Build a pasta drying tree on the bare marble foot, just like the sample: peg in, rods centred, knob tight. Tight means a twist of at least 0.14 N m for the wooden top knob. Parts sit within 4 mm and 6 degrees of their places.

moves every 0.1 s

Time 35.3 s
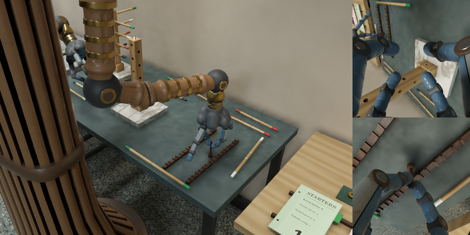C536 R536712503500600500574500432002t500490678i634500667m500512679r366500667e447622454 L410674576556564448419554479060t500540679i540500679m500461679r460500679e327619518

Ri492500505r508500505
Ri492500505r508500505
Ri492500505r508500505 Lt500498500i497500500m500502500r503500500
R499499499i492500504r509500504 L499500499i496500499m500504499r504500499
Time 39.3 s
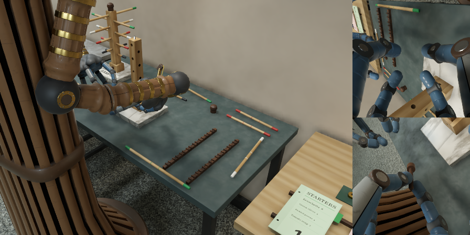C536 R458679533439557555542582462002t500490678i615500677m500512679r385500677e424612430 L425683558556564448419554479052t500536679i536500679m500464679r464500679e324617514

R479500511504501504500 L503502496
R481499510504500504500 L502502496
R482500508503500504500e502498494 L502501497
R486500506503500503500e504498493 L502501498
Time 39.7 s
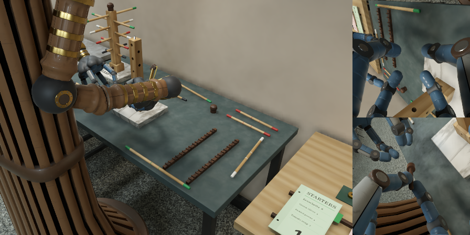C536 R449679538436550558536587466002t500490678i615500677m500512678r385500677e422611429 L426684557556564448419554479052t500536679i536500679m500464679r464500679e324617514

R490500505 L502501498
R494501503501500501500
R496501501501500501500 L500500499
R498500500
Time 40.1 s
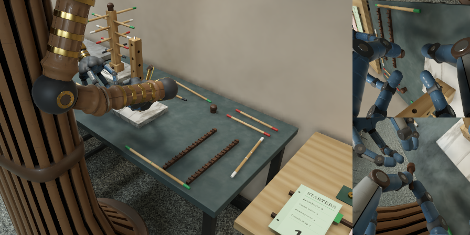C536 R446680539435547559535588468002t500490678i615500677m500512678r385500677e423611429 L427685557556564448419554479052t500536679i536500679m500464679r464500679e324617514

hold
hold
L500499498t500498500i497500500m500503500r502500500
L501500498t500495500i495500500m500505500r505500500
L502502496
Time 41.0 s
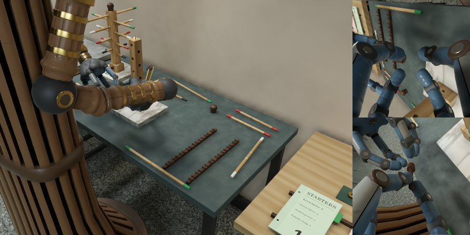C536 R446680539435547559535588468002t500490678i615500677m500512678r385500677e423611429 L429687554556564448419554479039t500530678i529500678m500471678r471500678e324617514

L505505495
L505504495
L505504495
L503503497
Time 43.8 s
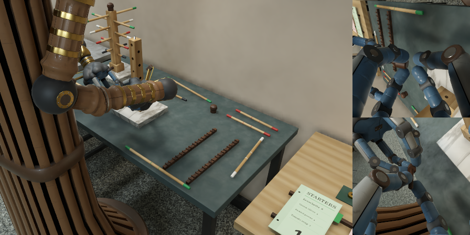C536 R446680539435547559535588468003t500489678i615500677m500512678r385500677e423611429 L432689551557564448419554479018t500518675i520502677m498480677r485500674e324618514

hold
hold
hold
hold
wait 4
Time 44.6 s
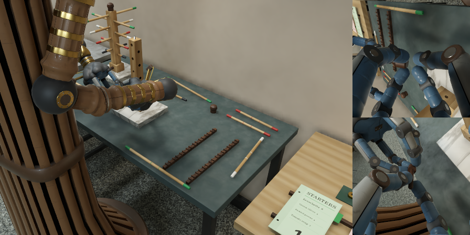C536 R446680539435547559535588468003t500489679i615500677m500512678r385500677e423611429 L432689551557564448419554479018t500518675i520502677m498480677r485500674e324618514

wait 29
Rt500510494m501486492
hold
hold
hold
hold
hold
hold
hold
hold
hold
hold
hold
hold
hold
hold
hold
hold
hold
hold
hold
hold
hold
hold
hold
hold
hold
hold
hold
Rt500511494m500487493
hold
hold
hold
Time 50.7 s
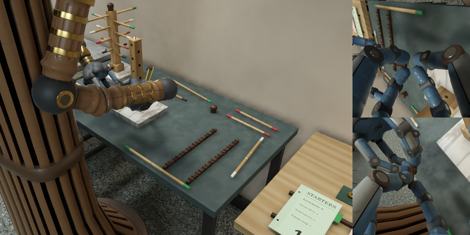C536 R446680539435547559535588468003t500490679i615500677m500512679r385500677e423611429 L432689551557564448419554479016t500518675i519502676m498481676r485500674e324618514

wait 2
Lt500505502i501498500m502499500r494500502
Lt500511503i509498502m502491502r487500504
Lt500513503i513498502m502487502r484500504
Li513498502m502487502r488500503
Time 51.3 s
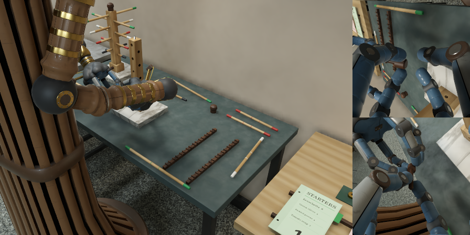C536 R446680539435547559535588468002t500490678i615500677m500512679r385500677e423611429 L432689551557564448419554479036t500529678i527500678m500473678r473500678e324618514

Li508499501m501492501
Li503500501m500497501r497500501
hold
hold
Li499500500
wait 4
Rm501485491 L502501499
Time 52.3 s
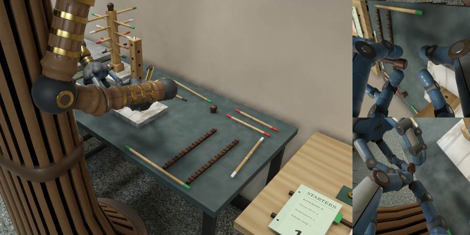C536 R446680539435547559535588468002t500490678i615500677m500512679r385500677e423611429 L432689551557564448419554479044t500531678i532500679m500468679r469500679e324618514

L503502498
L502501498
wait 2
Lt500498500i497500500m500503500r503500500
Lt500492500i491500500m500509500r508500500
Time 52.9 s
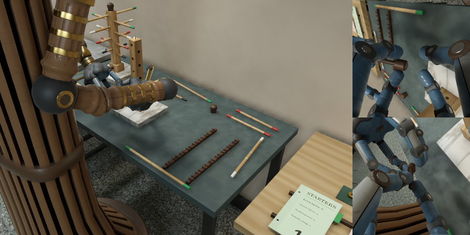C536 R446680539435547559535588468002t500490678i615500677m500512679r385500677e423611429 L433690551556564448419554479043t500531678i531500679m500468679r469500679e325618514

Lt500489501i488500500m500513500r512500500
Lt500489501i488500500m500512500r512500500
Lt500498499i495500498m500505498r505500498
Lt500499497i493499495m501507495r505500496
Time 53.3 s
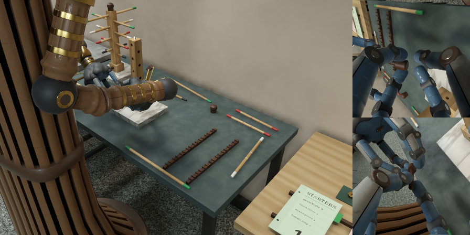C536 R446680539435547559535588468002t500490679i615500677m500512679r385500677e423611429 L433690551557564448419554479023t500520679i523501680m499477681r480500679e325618514

Lt500498500i495499498m501506498r502500500
L500500499t500497501i494498500
L500499498i494498500m502506500
Li493498498m503507498
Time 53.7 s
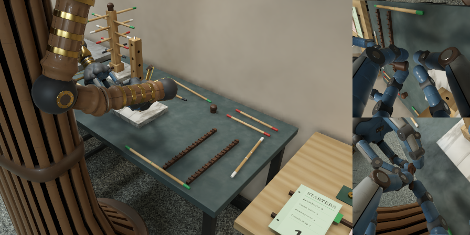C536 R446680539435547559535588468002t500490678i615500677m500512679r385500677e423611429 L433690551556564448419554479020t500518679i521502681m498479680r482500679e324618514

Li493497498m504507498
Li493496497m504508497
Rt500510494m499486491 L500500500i492496497m505508497
Li492495496m505508496
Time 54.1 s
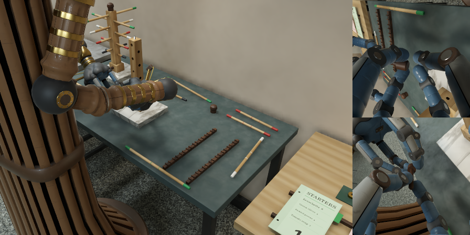C536 R446680539435547559535588468002t500490678i615500677m500512679r385500677e423611429 L433690550557564448419554479019t500518679i521502681m498480681r482500679e324618514

Li491495496m505509496
Li491495495m506509495
Li490494495
Lm507510495
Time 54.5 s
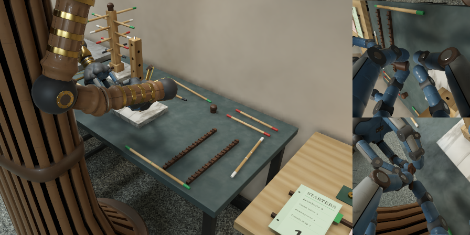C536 R446680539435547559535588468002t500490678i615500677m500512678r385500677e423611429 L433690550557564448419554479018t500518679i520502680m498480680r482500679e324618514

Li490493494m507510494
Li489493494m507511494
Lm508511494
Rt500507496m500489494 Li488492494
Rt500502499m500496498 Lm509512494
Rt500499500m500501500 Li488492493m509512493
Rt500499500m500501500 Li487491493
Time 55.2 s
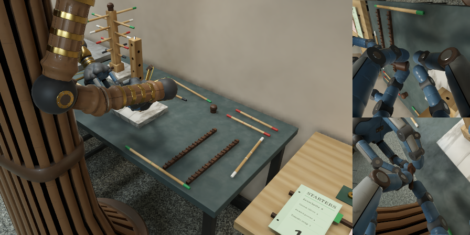C536 R446680539435547559535588468005t500489679i615500677m500513679r385500677e423611429 L433690551557564448419554479018t500518679i520502680m498480680r482500679e324618514

Rt500498499m500502499 Lm509513493
Rt500498499m500502499 Li487490493m510513493
Rt500493500i507500497m500506500r493500497
Rt500488501i518500490m500511501r483500491 Li486490492m511514493
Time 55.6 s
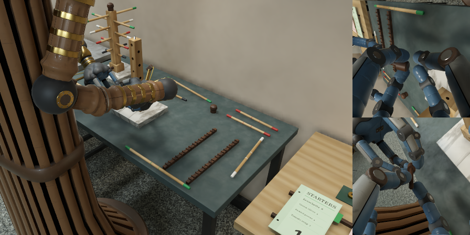C536 R446680539435547559535588468010t500486678i616500676m500516678r383500677e423611429 L433690551557564448419554479018t500518679i520502680m498480679r482500679e324618514

Ri518500490m500509501r477500486 Li486489492
Ri516500490r480500486 Li485489492m511514492
Ri512500492r487500490 Lm512515492
Ri510500493r491500493 Li485488492
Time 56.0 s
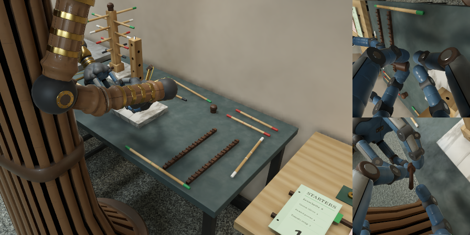C536 R446680539435547559535588468029t500475679i637500665m500524679r360500663e423611429 L433690551556564448419554479018t500518679i520502679m498480679r482500679e324618514

Ri508500494r494500495
Ri506500495 Li484488491m513516491
R501499498 Li484487491
R503498497r497500497 Li483487491
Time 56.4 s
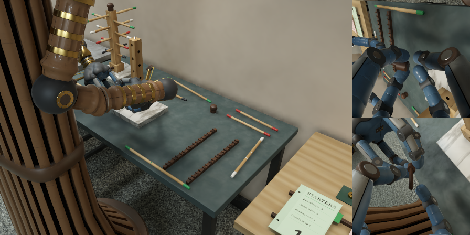C536 R446680539435547559535588468030t500475679i645500658m500525679r357500660e423611428 L433690551557564448419554479018t500518679i520502680m498480679r482500679e324618514

R504496495 Lm513517491
R506495494 Li483486490m514517491
R507495493 Li482486490m514518490
R508495493
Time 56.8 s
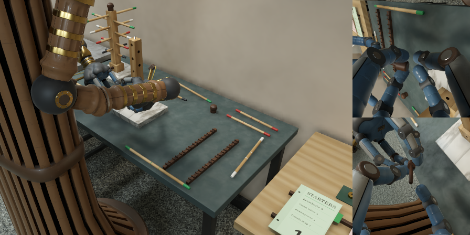C536 R449678537435547560535588468030t500475679i646500658m500525679r356500660e422610428 L433690551557564448419554479018t500518679i520501680m499480680r482500679e324618514

R509495492 Li481486489
R509493492 Lm515519489
R508492492
R508493491 Li480485488m515520488
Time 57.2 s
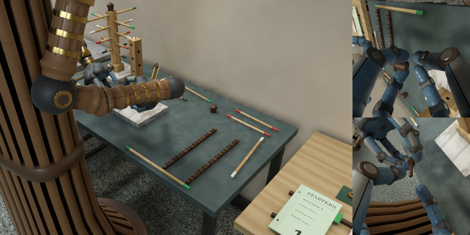C536 R452675533435547560535588468030t500475679i646500658m500525679r356500660e423610427 L433690551557564448419554479018t500518679i520501680m499480680r482500679e324618514

R508495492
R506496494
R504497496 Lm515521488
R503498497 Li479484487m516521487
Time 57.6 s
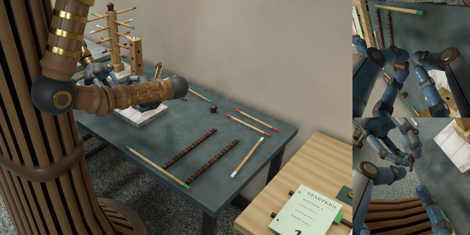C536 R455673530435547560535588468030t500475679i646500658m500525679r356500660e423610427 L433690550557564448419554479018t500518679i520501680m499480680r482500679e324618514

R502498498
Li478484487m516522487
Li478484486
Lm516522486
Li477483486m516523486
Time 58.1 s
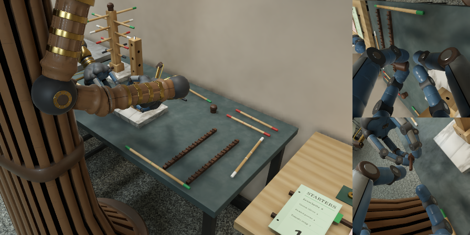C536 R456673530435547559535588468030t500475679i646500658m500525679r356500660e423610427 L433690551556564448419554479018t500518679i520501680m499480680r482500679e324618514

Li477483485m517523486
Lm517523485
R499500500 Li476483485
Lm517524485
R500500500 Li476482484
R500500500 Lm518524485
Li475482484m518524484
Lm518525484
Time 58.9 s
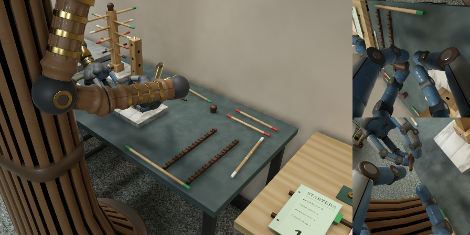C536 R456673530435547559535588468030t500475679i646500658m500525679r356500660e423610427 L433690551556564448419554479018t500518679i520501679m499480679r482500679e324618514

R501500499 L500500499500499501500i475481483
R503499499499501500500 L500501500500498502500
R506499499498501500500 L499502500500497502500i474481483m519526483
R510500498497501500500 L498504500500496503500
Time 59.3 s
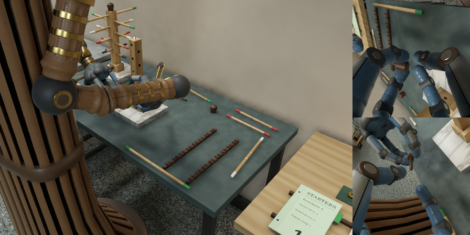C536 R457673530435548559534588467030t500475679i646500658m500525679r356500660e423611427 L433690551556566450418552477018t500518679i520501679m499480679r482500679e324617513

R514501498495502500500 L498506500500494505500
R518501498493503500500 L497507500500492507500i473480482
R520500499492504500500 L497508501500490508500m519527482
R522499499492504500500 L498510501500488509500
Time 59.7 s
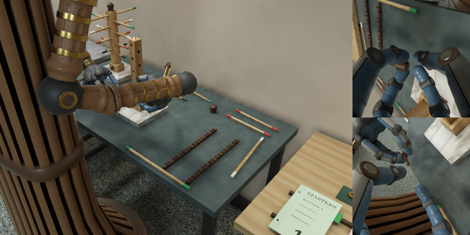C536 R465673529438553557532584457030t500475679i646500658m500525679r356500660e426613430 L432694551555571456417544467018t500518679i519501679m499480679r482500679e323616511

R523500499492504500500 L498510501500487509500m520527482
R523501501492504500500 L497510502500487509500i472480481
R523502503492504500500 L497510502500487509500m520528481
R522502504491505500500 L498509502501487508500i472479481
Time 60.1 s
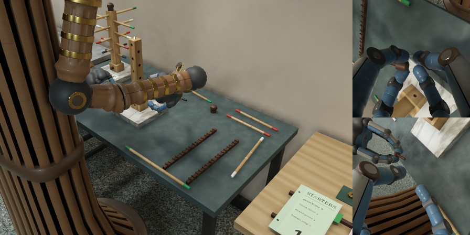C536 R475674530441559554529579445030t500475679i646500658m500525679r356500660e431616435 L431698552552578466420533450018t500518679i519501679m499481679r482500679e322615507

R522502506491505500500 L499509503501487508500
R522501507492505499500 L499509502501487507500i471479480
R521502508492505499500 L499509502501486507500m521529480
R521504509492505499500 L500509502501486507500
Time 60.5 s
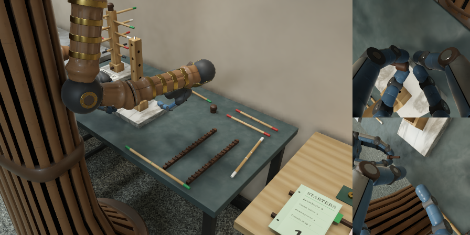C536 R485675532445566551524571433030t500475679i646500658m500525679r356500660e437619441 L431703554549584478428524435018t500518679i519501679m499481679r482500679e323614503

R521505510492505499500 L500508502501486506500
R520505512493505499500 L499508502501486506500i470478479
R519505513493505499500 L500507503502486506500m521530479
R518505514493505499500 L501506503502485505500
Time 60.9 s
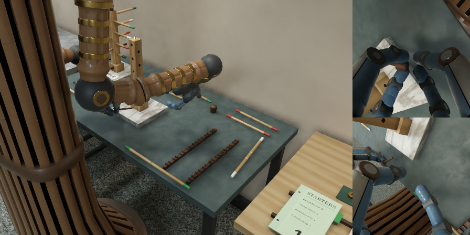C536 R495678537449572547518563424030t500475679i646500658m500525679r356500660e443621448 L431707556544589489442519421018t500518679i519501679m499480679r482500679e325614498

R516505515493505499500 L501506502502485504500m522530479
R516504516494505499500 L500507502502485505500
R516504517494505498500 L501507503502485504500i469478478m522531478
R515504517494504498500 L502506504502485504500i469477478
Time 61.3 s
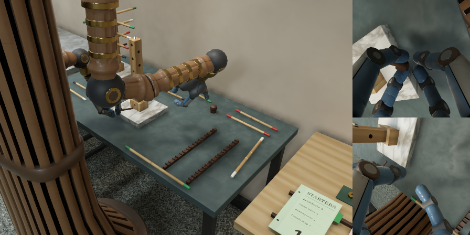C536 R502680544453577543513555417030t500475679i646500658m500525679r356500660e450623456 L431710558539592501460518410018t500518679i519501679m499481679r482500679e328613493

R514504517494504499500 L502506503502485504500
R513504517494505499500 L503506503503485503500
R512505518495505498500 L503506502503486502500i468477477m522532477e508499492
R512504520495505498500 L502505502503485502500e504500498
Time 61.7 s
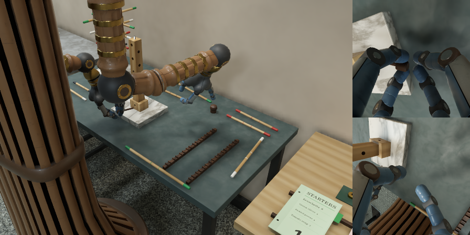C536 R509683552456581539507547412030t500475679i646500658m500525679r356500660e456624463 L433713560533594512480519404018t500518679i519501679m499481679r482500679e333612489

R512504521495505498500 L502504503503485502500m523532477e501501502
R511505520495505498500 L503503504504487501500e501502505
R510506519496504499500 L503504504503488501500i467477476m523532476e501503506
R510505519496504499500 L502505503502490501500m523533476e503503505
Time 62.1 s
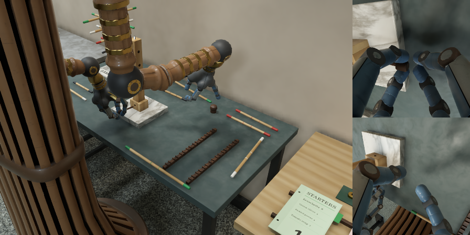C536 R515686561460584536502540408030t500475679i646500658m500525679r356500660e462624471 L434715562527594523500523403018t500518679i519501679m499481679r482500679e334613491

R508504516496504498500 L502504504502493501500e503503506
R506503512497503498500 L503503503502495500500e501504508
R504502509498502499500 L502502502i466476475m523533475
R501501506 L500501501500499500500
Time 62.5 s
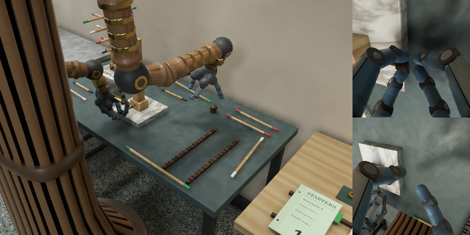C536 R518688567462586534498535406030t500475679i646500658m500525679r356500660e465623476 L435717564525593527508526404018t500518679i519501679m499481679r482500679e335615494

R500500503500501499500 L499501501m524534475
hold
Li465476474m524534474
hold
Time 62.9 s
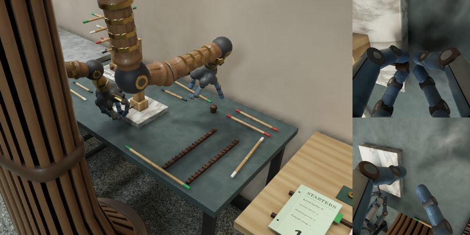C536 R518688568463587534497535406030t500475679i646500658m500525679r356500660e465623476 L435717564524593527508526404017t500518679i519501679m499481679r482500679e335615494

Li465475474m524535474
hold
Li465475474
R499498499 Li465475473m525535473
Li464475473
hold
Lm525536473
Li464474472
Lm526536472
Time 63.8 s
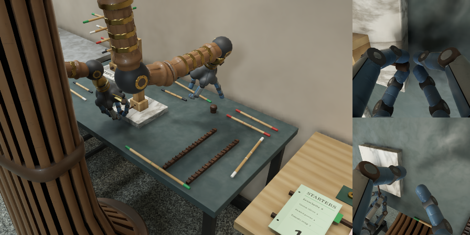C536 R518688568463587534497535406030t500475679i646500658m500525679r356500660e465623476 L435717564524593527508526404017t500518679i519501679m499481679r482500679e335615494

L499499500
L500499501
L501499501501500499500i464474471
L501499501501499499500m526537471
L502499501
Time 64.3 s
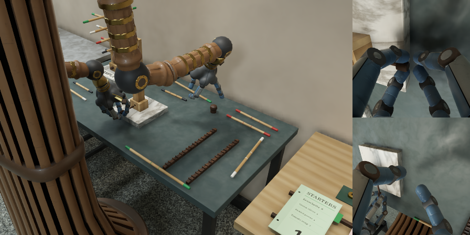C536 R518688568463587534497535406030t500475679i646500658m500525679r356500660e465623476 L436717564525593528509526404017t500518679i519501679m499481679r482500679e335615494

L502499501i463474471
L502499502500500499500
L502500503
L501500503
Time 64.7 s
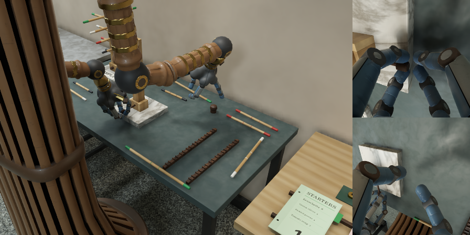C536 R519688568463587534497535407030t500475679i646500658m500525679r356500660e465623476 L437717565525593528509526404017t500518679i519502679m498481679r482500679e336615495

L501499503i463474470
L502499502m526537470
L502500502
L501500502
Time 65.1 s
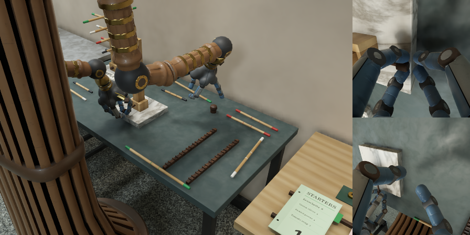C536 R518688568463587534497535406030t500475679i646500658m500525679r356500660e465623476 L438717567525593528509526404017t500518679i519502679m498481679r482500679e337616496

L501499502m526538470
L502499502
L502499503
L502499503i462474469
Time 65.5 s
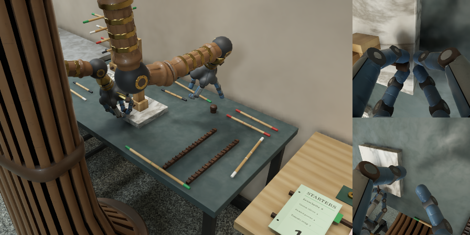C536 R518688568463587534497535407030t500475679i646500658m500525679r356500660e465623476 L440717568525593528509526404017t500518679i519502679m498481679r482500679e338616497

L502499502
L502500502
L501500503
L501500503
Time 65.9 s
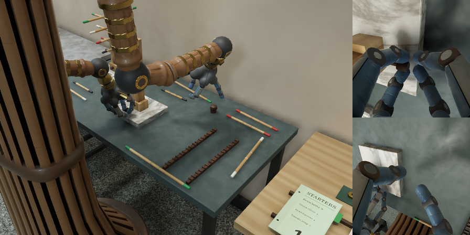C536 R519688568463587534497535406030t500475679i646500658m500525679r356500660e465623476 L441717569526593528509526404017t500518679i519502679m498481679r482500679e339617498

L501500502
L501499502
hold
L500500501
